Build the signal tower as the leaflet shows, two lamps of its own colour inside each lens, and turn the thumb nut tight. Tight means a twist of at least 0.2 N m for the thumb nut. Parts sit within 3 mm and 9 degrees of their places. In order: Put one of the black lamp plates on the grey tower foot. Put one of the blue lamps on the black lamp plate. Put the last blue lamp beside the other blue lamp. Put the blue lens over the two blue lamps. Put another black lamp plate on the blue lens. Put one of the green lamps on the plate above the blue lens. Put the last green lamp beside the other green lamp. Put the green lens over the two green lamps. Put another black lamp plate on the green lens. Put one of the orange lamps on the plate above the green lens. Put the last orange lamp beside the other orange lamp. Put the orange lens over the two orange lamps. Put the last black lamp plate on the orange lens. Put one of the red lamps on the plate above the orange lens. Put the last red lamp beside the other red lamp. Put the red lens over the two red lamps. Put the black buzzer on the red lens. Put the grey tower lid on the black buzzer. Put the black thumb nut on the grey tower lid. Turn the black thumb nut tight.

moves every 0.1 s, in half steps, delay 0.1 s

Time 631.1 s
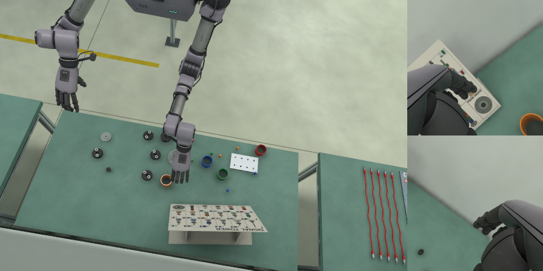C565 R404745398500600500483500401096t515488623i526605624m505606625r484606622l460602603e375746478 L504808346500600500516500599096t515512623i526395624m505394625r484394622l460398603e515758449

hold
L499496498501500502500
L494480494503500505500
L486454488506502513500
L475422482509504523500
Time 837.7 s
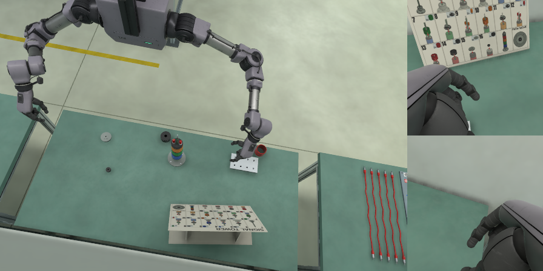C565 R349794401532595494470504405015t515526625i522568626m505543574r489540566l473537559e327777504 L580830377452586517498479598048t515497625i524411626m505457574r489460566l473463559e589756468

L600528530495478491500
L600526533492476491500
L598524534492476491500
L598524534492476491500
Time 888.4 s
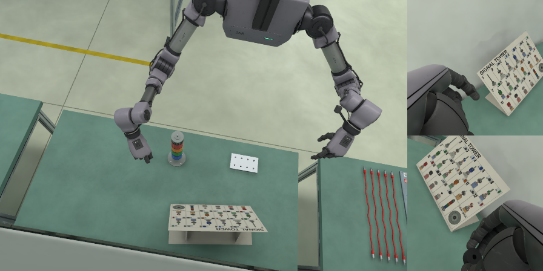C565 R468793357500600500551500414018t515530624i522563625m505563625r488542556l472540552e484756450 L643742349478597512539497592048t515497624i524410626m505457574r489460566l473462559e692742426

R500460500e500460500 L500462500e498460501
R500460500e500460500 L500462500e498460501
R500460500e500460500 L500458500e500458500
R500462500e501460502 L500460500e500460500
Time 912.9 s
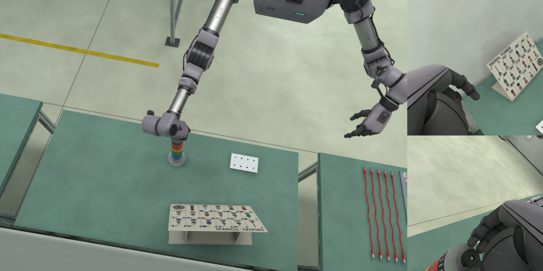C565 R502784378500600500592500538028t515525625i522568626m505568625r489540566l473538559e522711429 L671726365478597512539497592048t515497624i524410626m505457574r489460566l473462559e721725443

R500500500500508500500t500506500i499494500m500495500
R500502500500514500500m500495500
R500500500500522500500t500504499i500498499m500499499
R501502502500546500500t501510497i500495498m500498498r500501498l500500498
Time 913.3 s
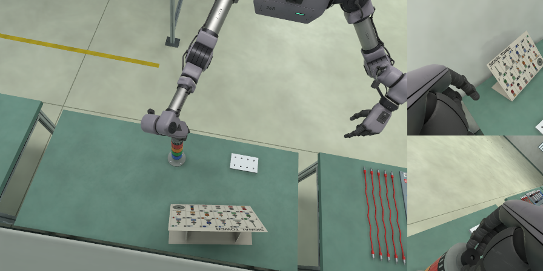C565 R502783378500600500596500529021t515528625i522564626m505564625r489540566l473538559e521716433 L671726365478597512539497592048t515497624i524410626m505457574r489460566l473462559e721725443

R500502500500572500500t502514496i500494498m500496498r500500497
R501502502499588498500t503516495i499492498m500495498r500500497l500500497
R504502502499600498500t504520493i499489496m500494497r500500497
R504500502499602498500m500495498r500500497l500500498
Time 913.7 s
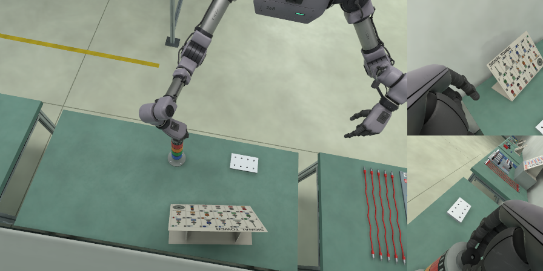C565 R502784378499600500595502468017t513530624i522563625m505562623r489540562l473538556e516733453 L671726365477597512539497592048t515497624i524410626m505457574r489460566l473462559e721725443

R504500502498604497500t504520493i499488496m500493498r500500497l500500498
R503500501498606497500t505521494r500500497l500500498
R504500500499606498500r500501497l500501498
R504502500500606500500t506520494i499489497r500501497l500501498
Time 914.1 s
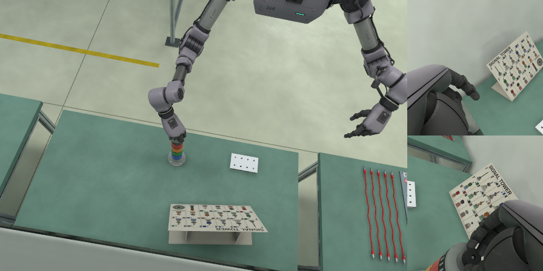C565 R502784378500600501545501411017t512530624i522563625m505562624r488541558l473538554e518743473 L671726365478597512539497592048t515497624i524410626m505457574r489460566l473462559e721725443

R504502500498604501500t507518494i499490497m500494497l500501498
R503502498498602501500t506515496i499492498m500495498r500501499
R503502498498604501500t506512497i499493498m500496499r500501499l500501499
R503502498500606500500t505511497m500497499r500501499l500501499
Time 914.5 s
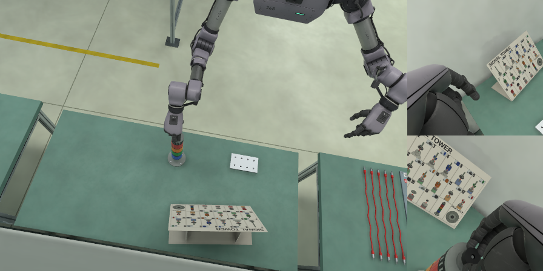C565 R502784378501600500471500404017t514530624i522564625m505562624r488542556l473539552e534751476 L671726366478597512539497592048t515497624i524410626m505457574r489460566l473462559e721725443

R503502498501606502500t504510497r500501499l500501499
R503502498501604502500m500498499
R503502498501604502500
R502502496503606501500t503511497i499491498m500497499
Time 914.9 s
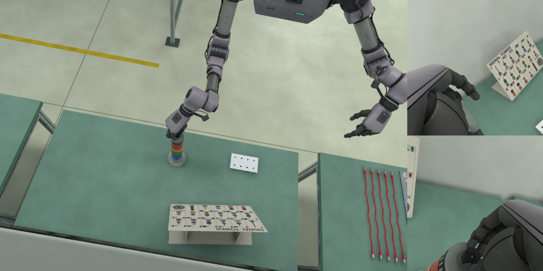C565 R502784378501600499417500444018t515530624i522564626m505562624r488543555l472540551e547751470 L671726366478597512539497592048t515497624i524410626m505457574r489460566l473462559e721725443

R502502496503604501500t503513496i499490497m500496498
R502500496503606501500t503514496m500495498
R501500497503604501500
R501500497503606501500
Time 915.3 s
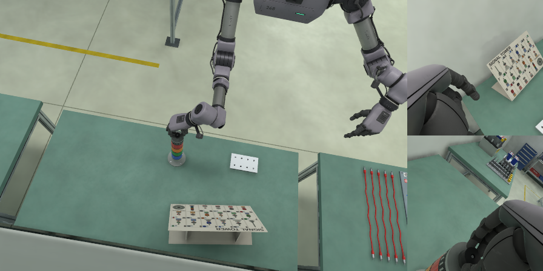C565 R502784378501600499404501528017t515530624i522563625m505562624r488543555l472540551e551741449 L671726366478597512539497592048t515497624i524410626m505457574r489460566l473462559e721725443

R501500497503602501500t504515496
R501500497503604501500
R499500498502604499500
R500500500502578499500
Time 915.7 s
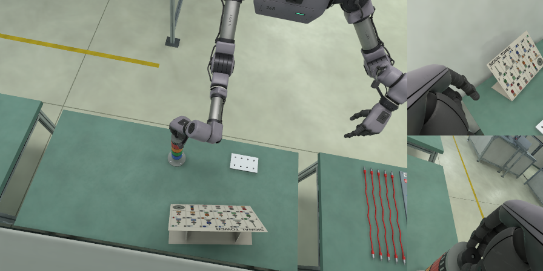C565 R502784378500600499450501587017t515531624i522564625m505562624r488543555l472540551e545724430 L671726365478597512539497592048t515497624i524410626m505457574r489460566l473462559e721725444

R500498500502536499500
hold
R500500500
Rt503508498i499493498m500498499
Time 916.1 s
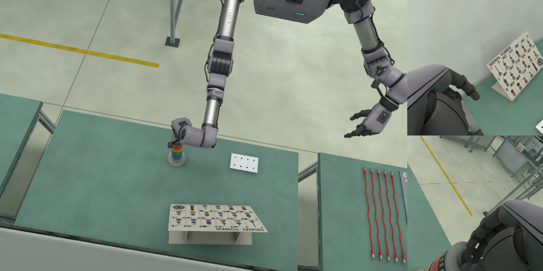C565 R502784378500600500465500594017t515530624i522564625m505562624r488543555l472540551e543718427 L671726365478597512539497592048t515497624i524410626m505457574r489460566l473462559e721725443

R500500500500498500500t501504499i500497499m500499500
R500500500500494500500t500501500i500499500m500499500
R500500500500488500500t500500499i500501500m500501500
R500500500500484500500t500499500
R499502498500460500500i500501500m500501500
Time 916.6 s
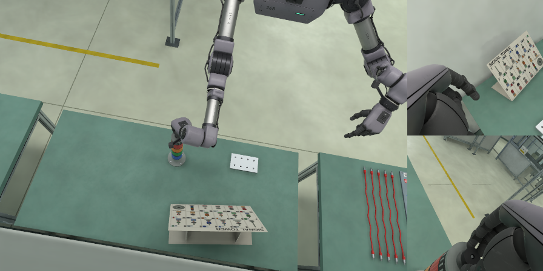C565 R502784378500600500459500591020t515529624i522565626m505562624r488543555l472540551e544721428 L671726365478597512539497592048t515497624i524410626m505457574r489460566l473462559e721725443

R499502498500426500500t500499500i500501500m500502500
R502502499500404500500t500498500i500503500m500503500
R500500500498396501500m500504500
R500500500498396501500
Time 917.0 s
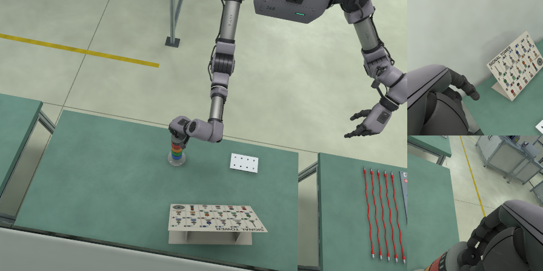C565 R503784378501600500417501556025t515527624i522568626m505566624r488543555l472540551e550737443 L671726366478597512539497592048t515497624i524410626m505457574r489460566l473462559e721725443

R501502502499394503500t500499500m500501500r500499502l500499501
R501500502498396501500r500499505l500499504
R500500500498394501500t500499500m500500501r500497506l500499504
R500500500498394501500r500498506l500499505
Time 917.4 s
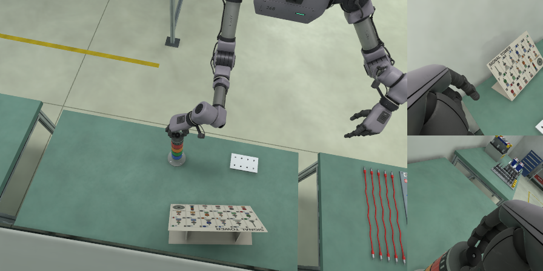C565 R503784378501600501402501482027t515526624i522569626m505567624r488542559l473539553e552748461 L671726365478597512539497592048t515497624i524410626m505457574r489460566l473462559e721725443

R500500500498394501500m500501501r500499505l500499504
R500498500497396499500r500500504l500499504
R500498500497396499500
R500498500499394498500
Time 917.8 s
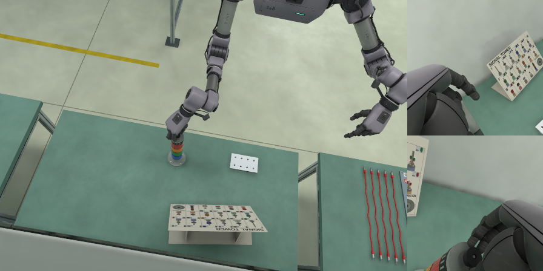C565 R503784378500600501442500418028t515526624i522569626m505568625r489540565l473538559e541751474 L671726365478597512539497592048t515497624i524410626m505457574r489460566l473462559e721725443

R498500501499396498500
R498500501498396497500
R501498502498396497500
R500496500499396498500
